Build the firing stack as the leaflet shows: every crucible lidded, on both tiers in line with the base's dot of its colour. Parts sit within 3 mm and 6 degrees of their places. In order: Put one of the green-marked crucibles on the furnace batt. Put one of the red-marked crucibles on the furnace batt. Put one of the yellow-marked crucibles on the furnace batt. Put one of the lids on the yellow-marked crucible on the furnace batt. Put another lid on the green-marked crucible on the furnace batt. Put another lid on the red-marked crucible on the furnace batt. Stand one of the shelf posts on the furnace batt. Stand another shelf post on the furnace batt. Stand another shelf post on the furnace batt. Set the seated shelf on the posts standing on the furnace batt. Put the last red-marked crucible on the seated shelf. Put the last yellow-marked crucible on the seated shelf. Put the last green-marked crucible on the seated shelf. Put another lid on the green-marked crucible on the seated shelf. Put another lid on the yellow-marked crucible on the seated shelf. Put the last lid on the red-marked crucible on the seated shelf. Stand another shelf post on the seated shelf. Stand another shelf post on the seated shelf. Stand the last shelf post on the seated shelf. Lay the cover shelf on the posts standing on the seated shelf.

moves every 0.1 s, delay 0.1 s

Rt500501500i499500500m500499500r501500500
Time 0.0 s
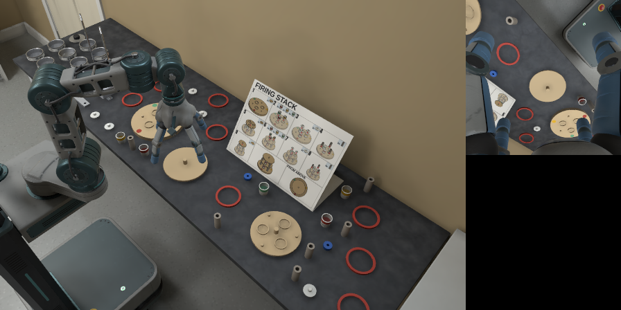C548 R459706449500600500428500569161t500407658i593500658m500593658r407500658e388650439

R500496500t500512500i488500500m500488500r512500500
R499489500
R500488501t500511500i489500500m500489500r511500500
Rt500510499i490500499m500490499r510500499
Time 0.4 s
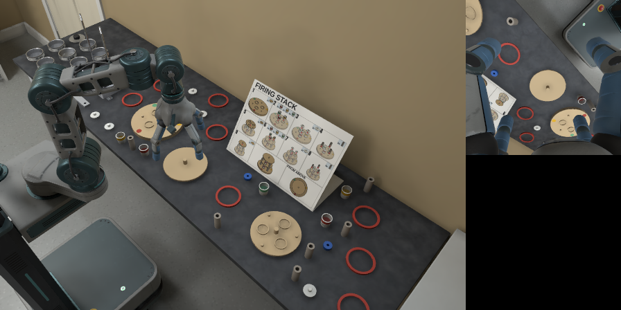C548 R459704449500600500428500569146t500418658i583500658m500583658r417500658e388650439

Rt500511500i489500500m500489500r511500500
Rt500511500i489500500m500489500r511500500
Rt500512500i489500500m500489500r511500500
Rt500511500i489500500m500489500r511500500
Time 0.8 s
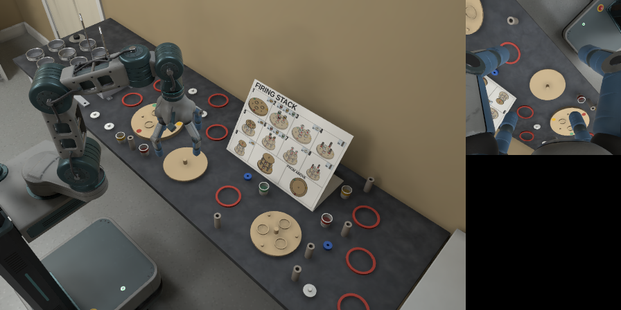C548 R459703450500600500428500569125t500429658i573500658m500573658r427500658e388650440

R500496500t500511500i489500500m500489500r511500500e499496502
R499489500t500512500i489500500m500489500r511500500e499489502
R499481500t500512500i489500500m500489500r511500500e500482501
R500475500t500512500i489500500m500489500r511500500e501479500
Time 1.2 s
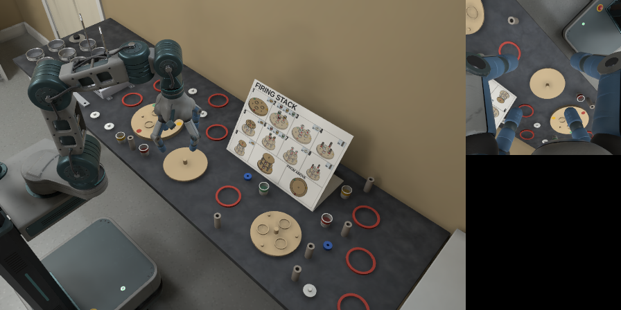C548 R458700450500600500428500569096t500444658i559500658m500559658r441500658e388648440

R500474500t500512500i488500500m500488500r512500500e501478500
R500476500t500512500i488500500m500488500r512500500e501478500
R500478500t500506500i487500500m500487500r513500500e500478500
R500484500t500505500i494500500m500494500r506500500e499478500
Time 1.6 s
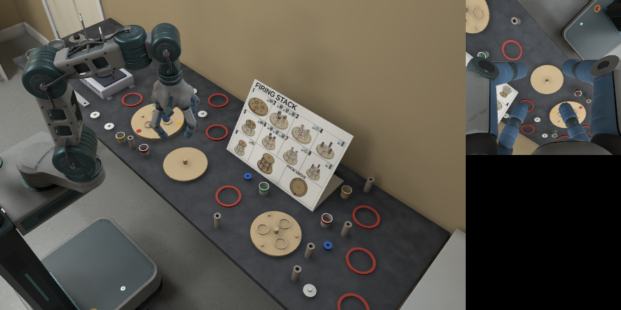C548 R458689449500600500428500569068t500459658i546500658m500546658r454500658e388639440

R500492500i494500500m500494500r506500500e499486500
Rt500506499i493500498m500493498r507500498
Rt500501500i497500500m500497500r503500500
hold
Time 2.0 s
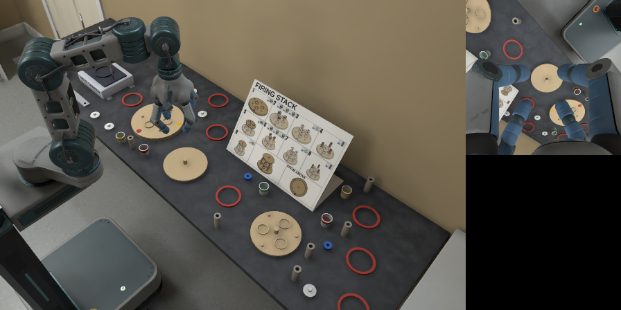C548 R459686449500600500428500569055t500464657i537500657m500537657r463500657e388633440

hold
hold
R502501498500501500500
R506504493500505500500
R511510484500511500500
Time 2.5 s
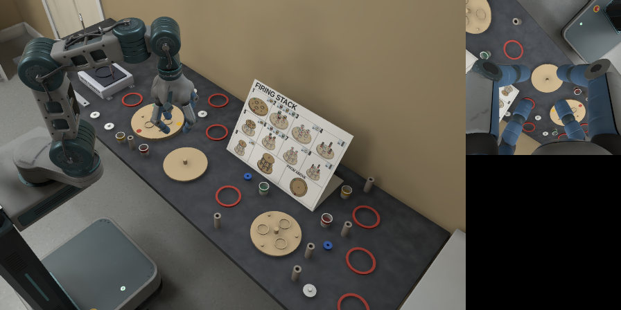C548 R459686449500600500429500570056t500463658i538500658m500538658r462500658e388633440

R517516474500518500500
R520521464500524500500e517501499
R522526453500529500500e520502497
R520532442500534499500e523504492
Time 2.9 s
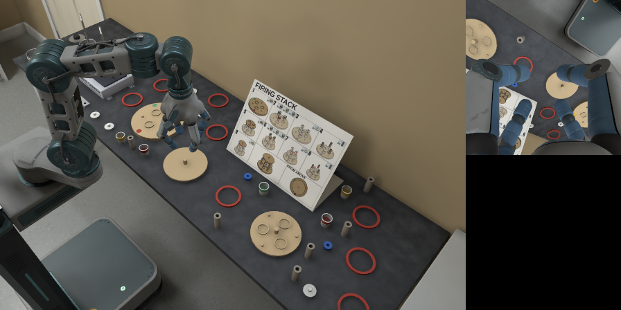C548 R466693436500600500452500588056t500463658i538500658m500538658r462500658e394634439

R516537430499538499500e524506486
R508542422499541500500e524507480
R499545416499543499500e522509474
R487548412499545499500e517511470
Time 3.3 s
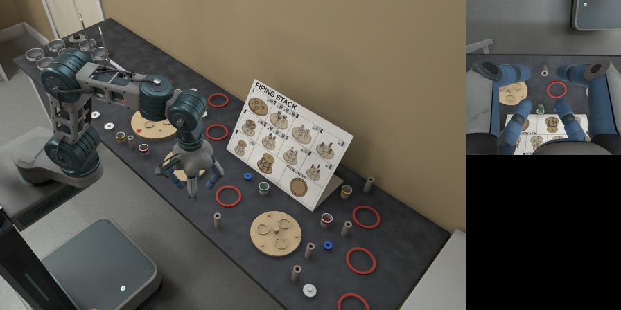C548 R472710407499600501506499600056t500463658i538500658m500538658r462500658e404636433

R475549412499546499500e513513466
R465549417499545500500e507513463
R456548424498543500500e501514463
R450546433498540500500e496514465
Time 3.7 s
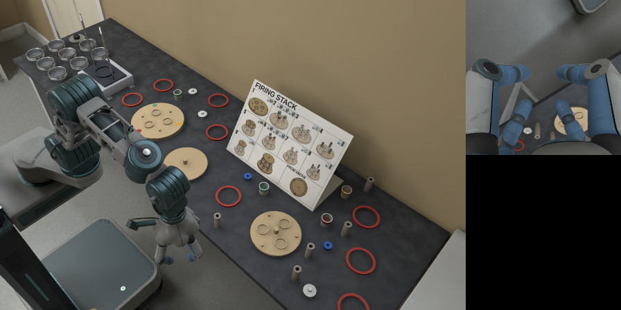C548 R461731371499600501566500575056t500463658i538500658m500538658r462500658e411642418

R448543445499536499500e492514468
R450537456499532499500e490513472
R455531466499527500500e489511478
R464524476499521500500e490509483
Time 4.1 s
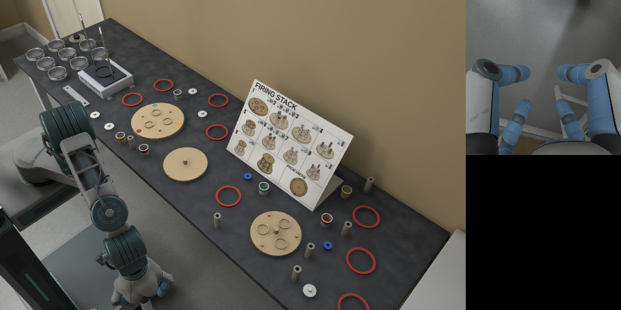C548 R440748348500600501594500533056t500463658i538500658m500538658r462500658e408648404

R474517484499514500500
R485509492499508500500
R494504498
hold
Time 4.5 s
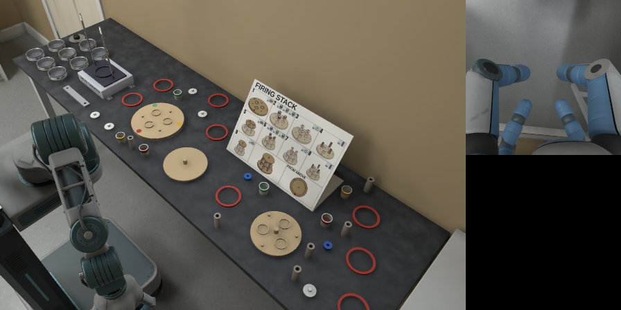C548 R430754342500600500599499515056t500463658i538500658m500538658r462500658e404651398

hold
hold
B501500502
B502500507
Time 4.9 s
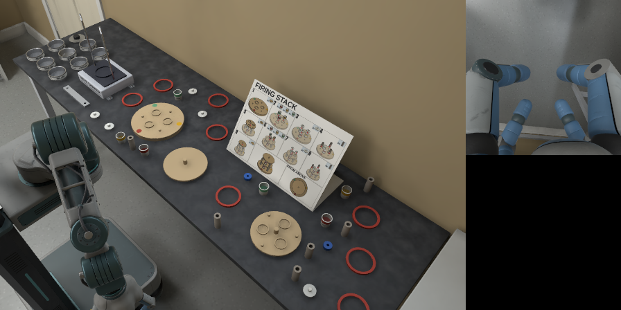C548 R430754343500600500599500515056t500463658i538500658m500538658r462500658e404651398

B504500514
B506500521
B507500528
R501500501 B509500535
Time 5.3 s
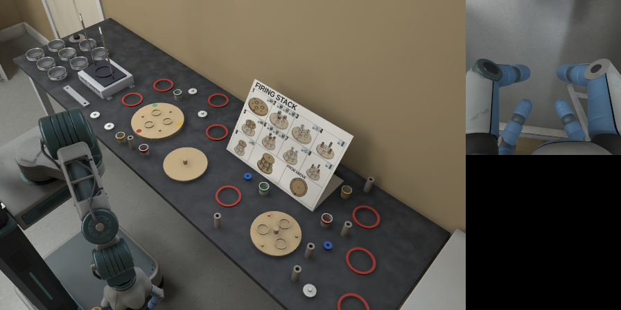C548 R436754349500600500598500520056t500463658i538500658m500538658r462500658e407651402

B511500541
B513501547
B515501552
B516501557
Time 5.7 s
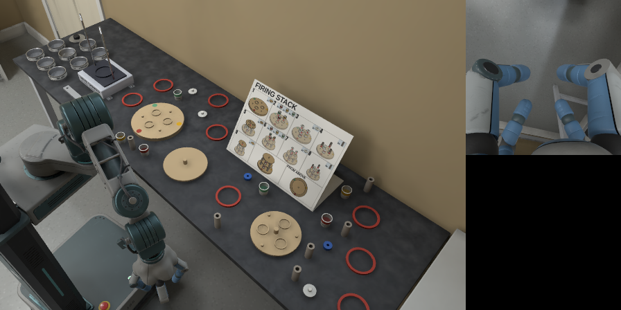C548 R449755364500600500595500531056t500463658i538500658m500538658r462500658e415651414

R500499501 B517501561
B518501566
B520501570
B521501574
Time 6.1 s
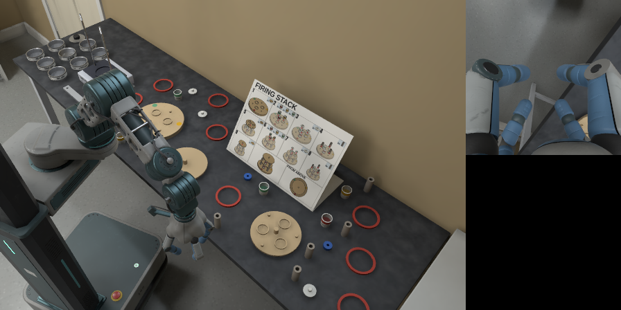C548 R469754397500600500586500551056t500463658i538500658m500538658r462500658e423651435

B522502577
R500500500 B522502580
B522502581
R500500500 B523502581
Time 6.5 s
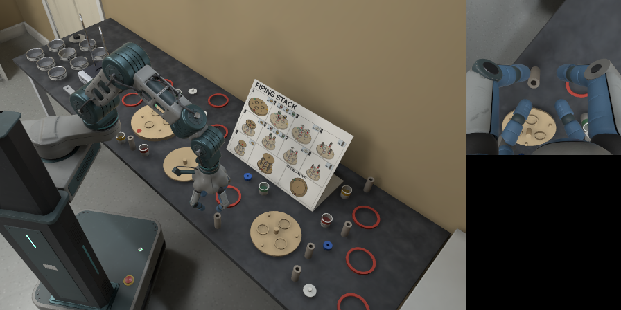C548 R482754437500600500572500570056t500463658i538500658m500538658r462500658e428651464

B523502582
B523502583
B523502583
B523502581
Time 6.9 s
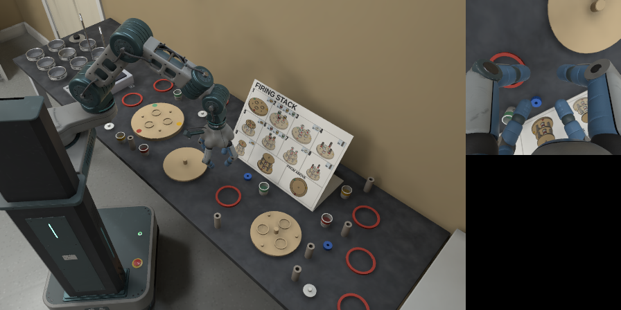C548 R485754477500600500554500584056t500463658i538500658m500538658r462500658e426651494

B523502579
B522502577
B521502575
B520502572
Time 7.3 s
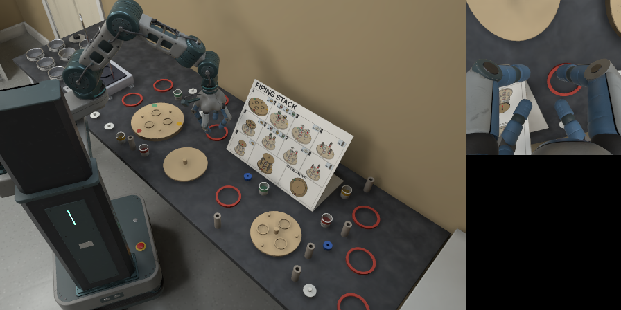C548 R476754525500600500529500596056t500463658i538500658m500538658r462500658e417651523

B519502568
B518502564
B517501559
B515501554
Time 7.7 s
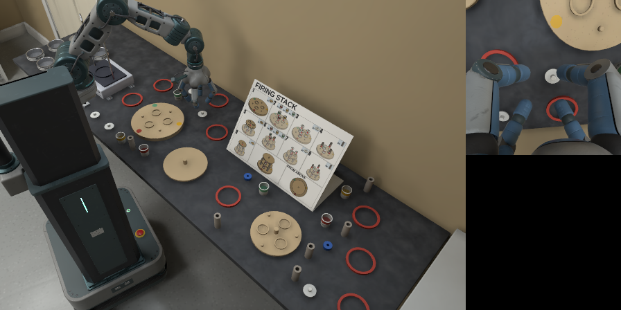C548 R461754559500600500509500600056t500463658i538500658m500538658r462500658e403651545

B514501549
B512501545
B511501538
R501500499 B509501532
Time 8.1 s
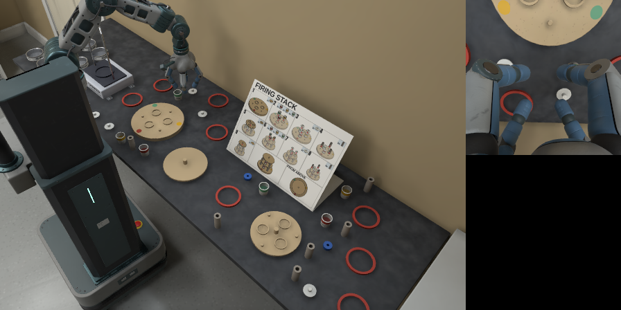C548 R446754581500600500494500600056t500463658i538500658m500538658r462500658e390651559

B507501525
B505501519
B503501512
R500500499
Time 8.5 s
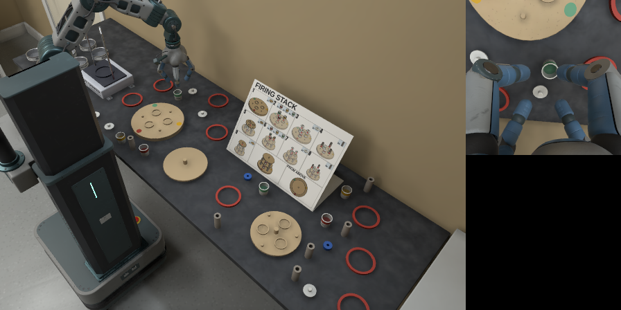C548 R438754590500600500487500599056t500463658i538500658m500538658r462500658e383651565

hold
hold
R500499500
hold
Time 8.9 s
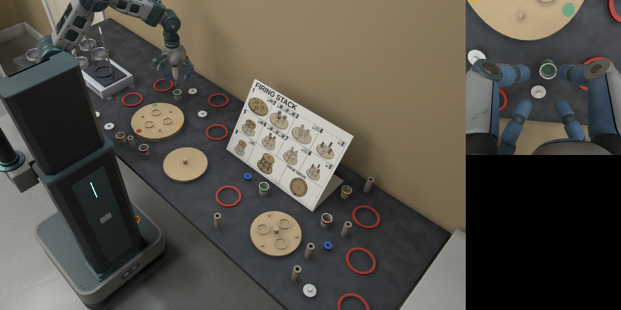C548 R438755590500600500487500599056t500463658i538500658m500538658r462500658e382651566

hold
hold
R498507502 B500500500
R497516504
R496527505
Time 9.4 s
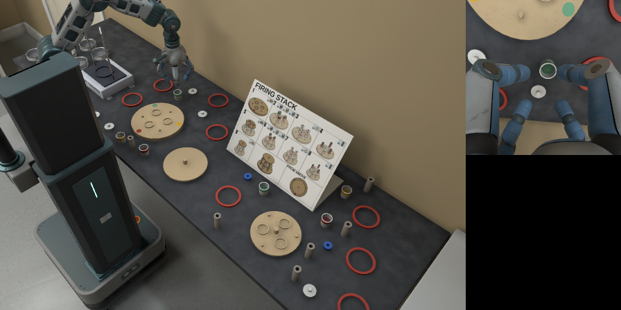C548 R438755591500600500487500599056t500463658i538500658m500538658r462500658e382651566

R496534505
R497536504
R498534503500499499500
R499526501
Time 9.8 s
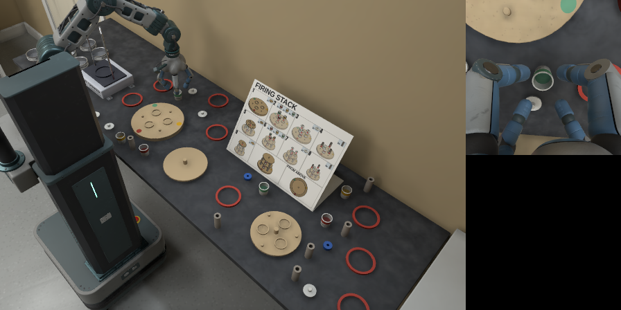C548 R436769593500600500487500599056t500463658i538500658m500538658r462500658e387657569

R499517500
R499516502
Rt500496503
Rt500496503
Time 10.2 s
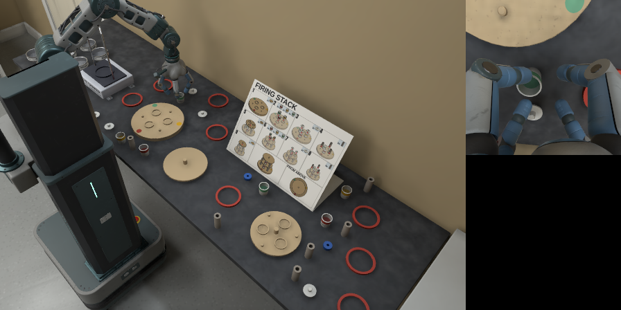C548 R436774592501600498487502599054t500465655i538500658m500538658r462500658e388660571

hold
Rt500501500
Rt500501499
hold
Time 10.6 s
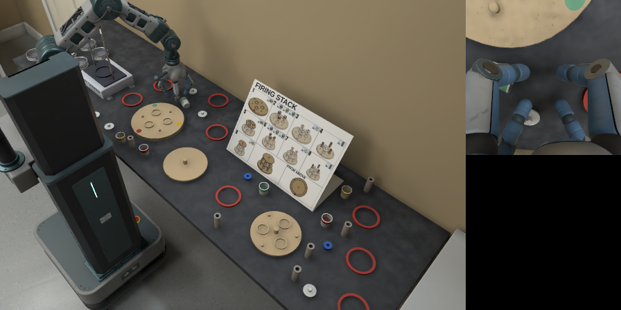C548 R436777593500600500486500599057t500462658i538500658m500538658r462500658e389661571

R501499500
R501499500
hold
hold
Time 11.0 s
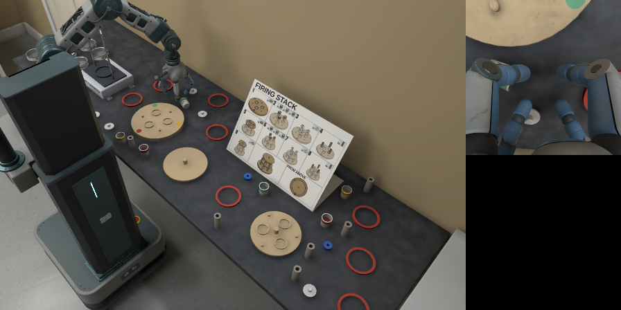C548 R436777593500600500486500599056t500463657i538500658m500538658r462500658e389661571

hold
R500499500
R500494500
R500487499
R500479499
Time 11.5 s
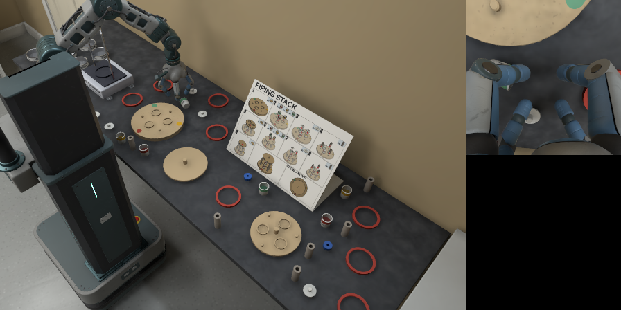C548 R436776593500600500486500599056t500463657i538500658m500538658r462500658e389660571

R500474499
R500477499
R500485498
R500493499
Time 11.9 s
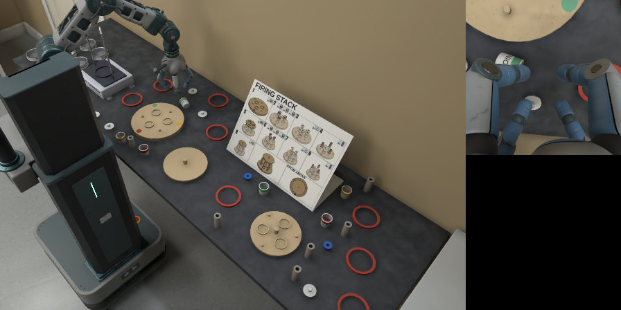C548 R436766593501600500486500599056t500463657i538500658m500538658r462500658e385655569

hold
hold
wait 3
R499500499
hold
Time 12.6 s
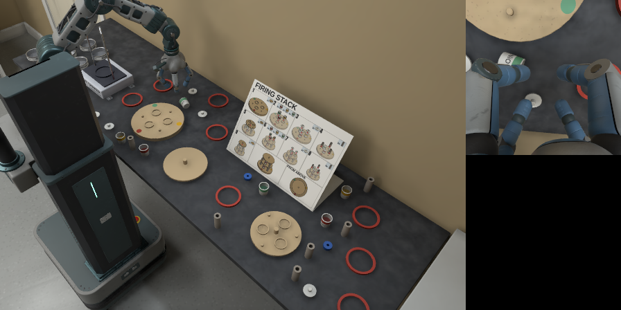C548 R436764592500600500486500599056t500463657i538500658m500538658r462500658e385655569

hold
hold
R505499493500502500500t500511500i487500499m500487499r513500499
R510499485500505500500
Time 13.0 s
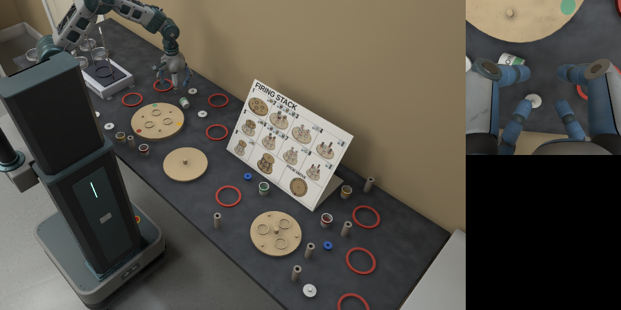C548 R436764592500600500486500599056t500463657i538500658m500538658r462500658e384654569

R515499478500510501500t500512500i487500499m500487499r513500499
R516499476500514501500t500512500i488500500m500488500r512500500
R518499474500517500500t500512500i489500500m500489500r511500500
R518499474500518500500
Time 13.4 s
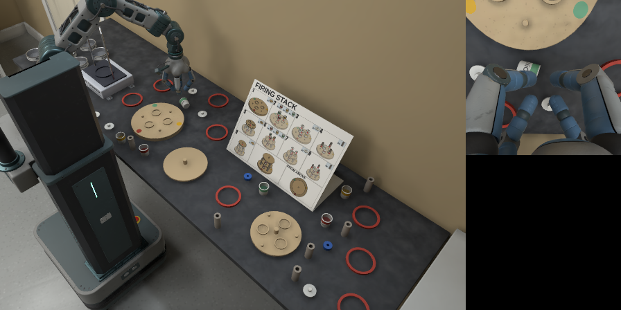C548 R442764584500600500499500600029t500476657i524500657m500524657r476500657e388655564

R517501474500517500500t500506497i490500496m500490496r510500496
R515503476500514500500t500503500i496500500m500496500r504500500
R510508481500510500500t500507497i489500495m500489495r511500495
R505512487t500514492i479500487m500479487r521500487
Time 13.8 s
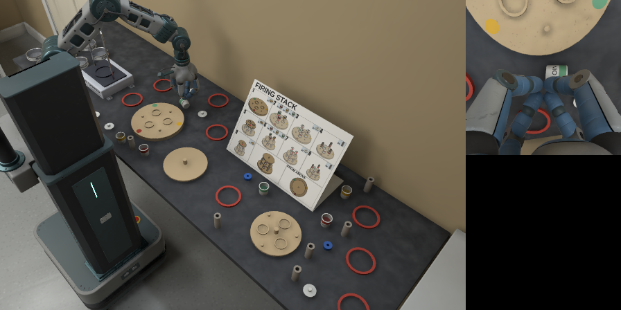C548 R449764573500600500523500597008t500486656i513500656m500513656r487500656e393656559

R502509494t500502499i496500498m500496498r504500498
R501503498t500508496i487500493m500487493r513500493
Rt500499501i499500500m500499500r501500500
Rt500507496i488500493m500488493r512500493
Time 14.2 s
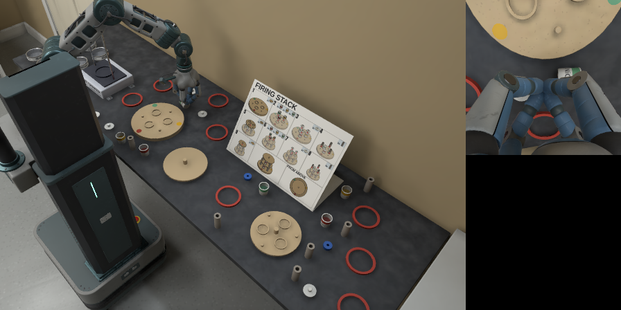C548 R450768570499600500527500596003t500489655i510500655m500511655r490500655e396658557

R500501501t500512492i480500487m500480487r520500487
R501508502t500512493i481500488m500481488r519500488
R502516502500501499500t500510495i483500490m500482490r517500490
R501522502t500511494i482500489m500481489r518500489
R499523502
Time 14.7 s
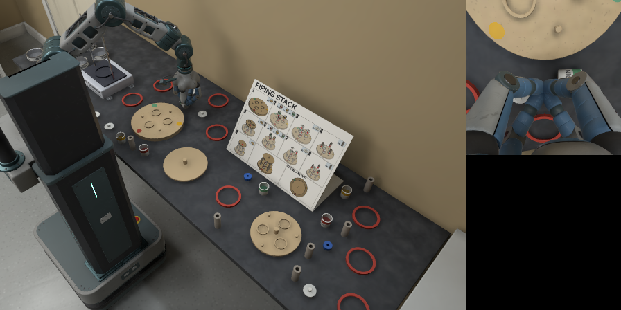C548 R451771570500600500528500596002t500490655i509500655m500510655r491500655e397660558

R499520501t500510494i483500489m500482489r517500489
R499515501t500509495i484500490m500483490r516500490
R497508505i485500491m500484490r515500491
R494502509m500485490
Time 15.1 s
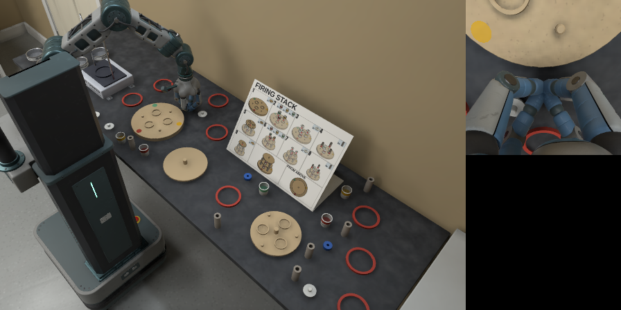C548 R451780571500600500528500596002t500490655i509500655m500510655r491500655e400665559

R493500510t500508496i486500492m500485491r514500492
R494500509
R494500510
R494500511i486500492m500486492r514500492
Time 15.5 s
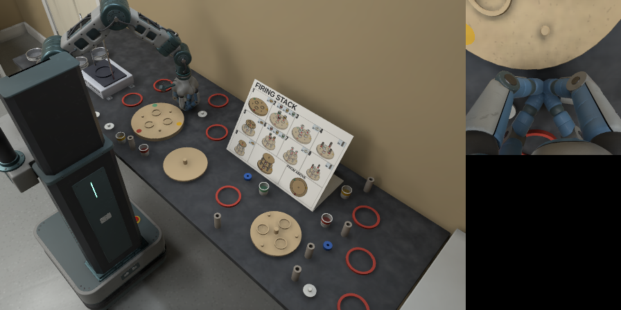C548 R448780575500600500528500596002t500489655i510500655m500510655r490500655e398665561

R494500512i487500492r513500492
R494500512t500498501i501500501m500501501r499500501
R494500512t500502499i494500497m500494497r506500497
R494500511t500507496i488500493m500487493r512500493
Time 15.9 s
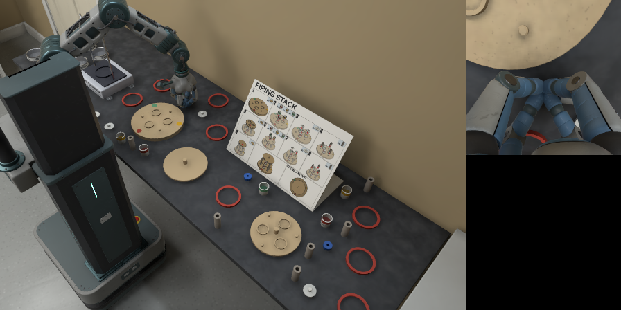C548 R446780580500600500528500596003t500489655i510500655m500511656r490500655e397664564

R494500511m500486492
R493499511i488500493r512500493
R493499511m500488493
R494500511m500487492
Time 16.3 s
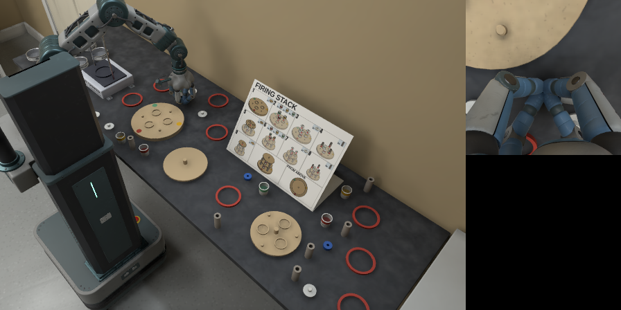C548 R443780584500600500528500596003t500489655i510500655m500511656r490500655e395664567

R494500511i488500493r512500493
R494500511
R494500511
R495498510r513500493
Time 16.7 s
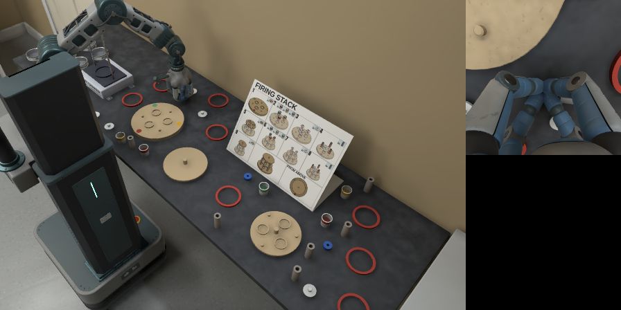C548 R440780589500600500528500596003t500489655i510500655m500510655r490500655e393664569

R498490505i487500493
R501480500
R502471498
R501469499i488500493r512500493
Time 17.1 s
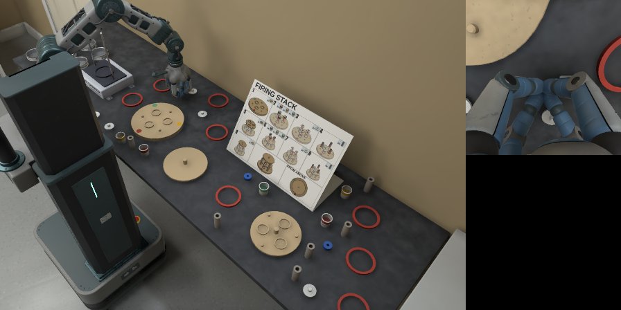C548 R439776592501600500528500596003t500489655i510500655m500511655r490500655e390662570

R500480500m500487493
R500493500499500501500
R500500500m500488493r511500493
Ri489500494
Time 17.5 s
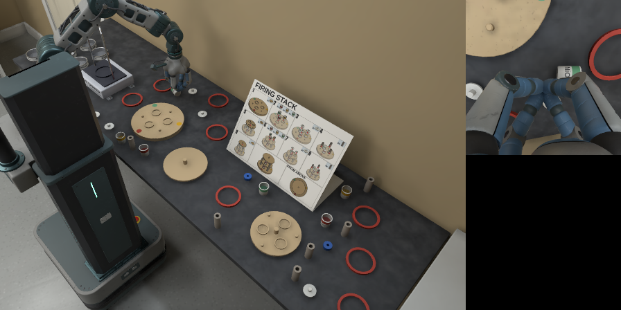C548 R440768591500600500528500596003t500489655i510500655m500511656r490500655e388658569

R499499501t500506497r511500494
R497496505t500497500i500500498m500499497r500500498
R494493510500501500500t500480502i520500502m500519501r480500502
R489488517500502500500t500468502i531500502m500527502r469500502
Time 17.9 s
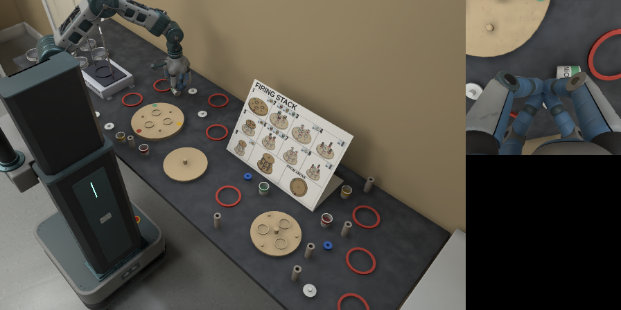C548 R439767592500600500528500596004t500488655i510500655m500511656r490500655e387658569

R487484523500504500500i533500503m500532503r467500503
R488486521t500482500i522500501r478500501
R492491514500502500500t500493500
R496496507
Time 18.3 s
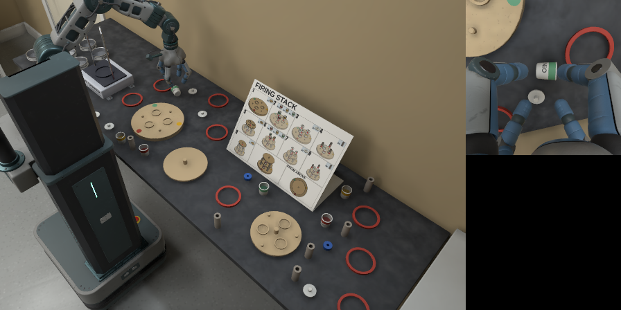C548 R434762600500600499532501595064t500457657i541500658m500541658r459500658e382656572

hold
hold
hold
R497505506
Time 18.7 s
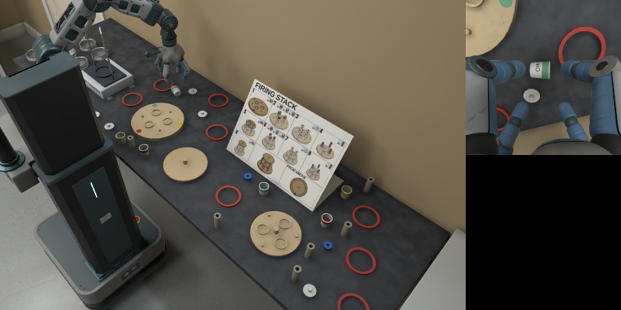C548 R433761602500600500533501595072t500455657i545500658m500545658r455500658e381655573

R494513512
R492523515
R492530513
R494530508
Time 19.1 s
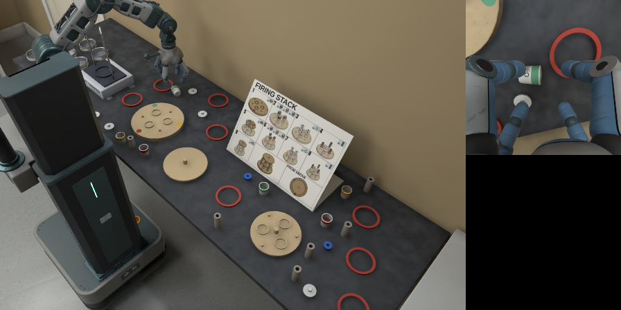C548 R431768607500600499533501595072t500455657i545500658m500545658r455500658e382658576

R497527504
R499520501
R501513500
R501506500
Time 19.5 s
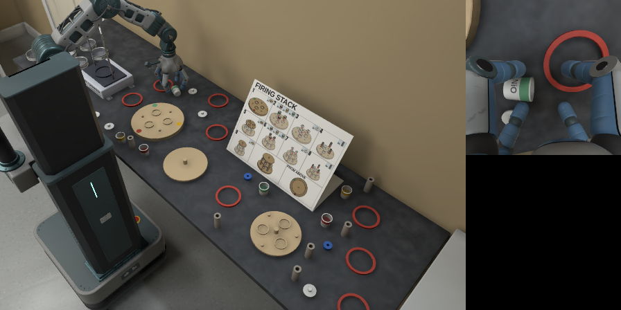C548 R430778608500600499533501595072t500455657i545500658m500545658r455500657e384664580

hold
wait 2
Rt500505500i495500500m500494499r505500500
hold
Rt500505500i495500500m500494500r505500500
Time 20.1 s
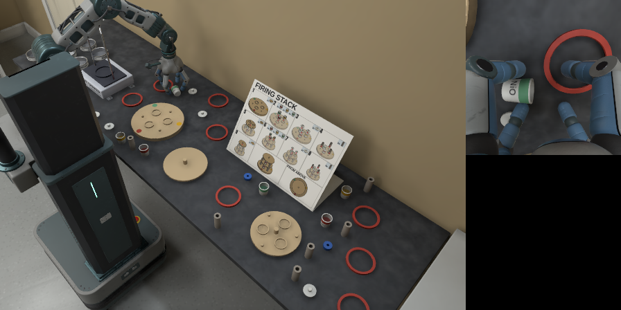C548 R430779608500600500533500595071t500455657i545500658m500545658r455500658e385665580

Rt500505500i495500500m500495500r505500500
Rt500505500i495500500m500495500r505500500
Rt500505500i495500500m500495500r505500500
Rt500505500i495500500m500495500r505500500
